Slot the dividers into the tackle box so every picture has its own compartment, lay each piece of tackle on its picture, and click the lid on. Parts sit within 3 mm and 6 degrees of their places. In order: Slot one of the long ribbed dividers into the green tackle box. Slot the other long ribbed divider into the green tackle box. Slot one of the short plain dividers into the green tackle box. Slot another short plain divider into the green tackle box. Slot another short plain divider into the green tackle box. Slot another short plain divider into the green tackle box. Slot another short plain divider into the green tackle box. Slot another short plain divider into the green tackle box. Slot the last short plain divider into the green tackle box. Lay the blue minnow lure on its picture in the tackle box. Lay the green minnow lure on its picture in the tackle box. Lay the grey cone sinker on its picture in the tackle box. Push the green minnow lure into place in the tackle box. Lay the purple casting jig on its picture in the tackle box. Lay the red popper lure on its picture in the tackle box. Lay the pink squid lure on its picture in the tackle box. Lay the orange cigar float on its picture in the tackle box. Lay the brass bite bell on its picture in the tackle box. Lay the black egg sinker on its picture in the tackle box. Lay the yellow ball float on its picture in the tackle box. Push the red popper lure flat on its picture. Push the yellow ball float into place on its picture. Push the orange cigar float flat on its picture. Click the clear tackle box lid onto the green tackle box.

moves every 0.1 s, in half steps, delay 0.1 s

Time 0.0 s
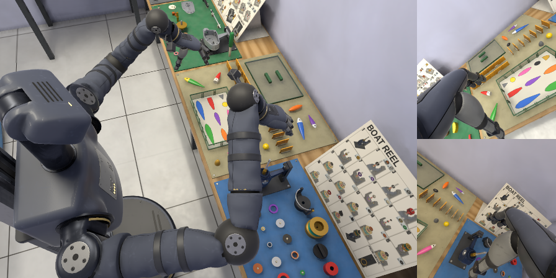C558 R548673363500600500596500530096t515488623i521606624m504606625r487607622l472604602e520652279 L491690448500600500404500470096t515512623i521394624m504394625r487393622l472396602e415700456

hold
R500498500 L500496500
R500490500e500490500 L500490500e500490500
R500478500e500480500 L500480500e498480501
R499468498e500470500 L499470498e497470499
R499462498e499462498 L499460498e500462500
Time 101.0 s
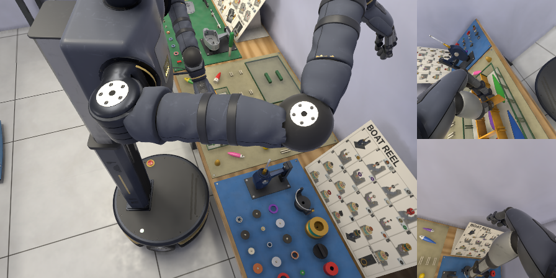C558 R594613384500600500600500499096t515488623i521606624m504606625r487607622l472604602e542593313 L504728421515599499467506594000t515460624i524448626m506446625r490458556l478458550e466652515

L497510499
L496506500501500502500
L498506501498500507500
L503506501496500512500
L507506502496500517500
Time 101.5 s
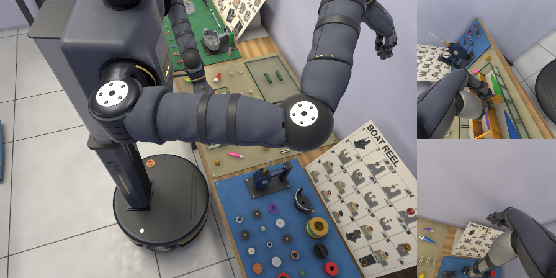C558 R594613384500600500600500499096t515488623i521606624m504606625r487607622l472604602e542593313 L503731421513599498465507594000t514460624i524448626m505446624r490458556l478458550e466652514

L510506503494500519500
L505504502496500512500
L503500501498500505500
hold
Lt503486495i498508496m500505498r500499500
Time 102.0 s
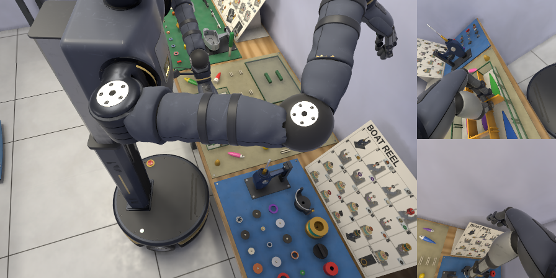C558 R594613384500600500600500499096t515488623i521606624m504606625r487607622l472604602e542593313 L504732421502600494465506593000t515460624i524448626m505446624r490458556l478458550e472651515

L500502500
L500512500
L499522498
L499528498501500502500
L498528501
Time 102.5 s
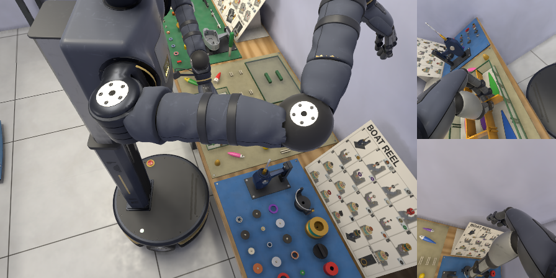C558 R594613384500600500600500499096t515488623i521606624m504606625r487607622l472604602e542593313 L504734421502600494465506593000t515460624i524448625m506446625r490457556l478458550e472652514

L500520500
L498512501
L498506501
hold
hold
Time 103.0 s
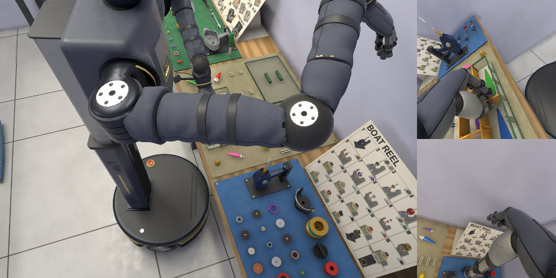C558 R594613384500600500600500499096t515488623i521606624m504606625r487607622l472604602e542593313 L504739421501600494465506593000t515460624i524448625m506446625r490457556l478458550e473654513

Lt502490497i498507498m500504499
Lt501496499i499502499m500501499
Lt500501500i500499500m500499500
Lt500502500i500498500m500498500
Lt500503500i500497500m500497500
Lt500504500i500496500m500496500
Lt500503500
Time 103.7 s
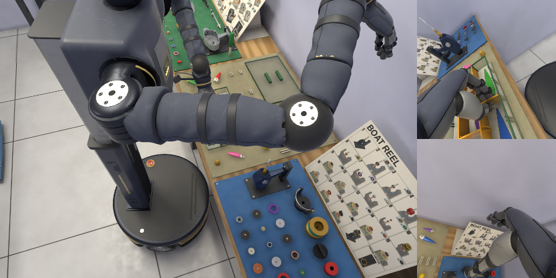C558 R594613384500600500600500499096t515488623i521606624m504606625r487607622l472604602e542593313 L504739422501600494465506593004t515463624i524445625m506444625r490457556l478458550e473654513

Li500496500r500502503l500501503
Lt500501500i500497500m500499500r500503504
Lt500501500m500499500r500502506l501502506
Li499499500l500501503
L500490500i499499500
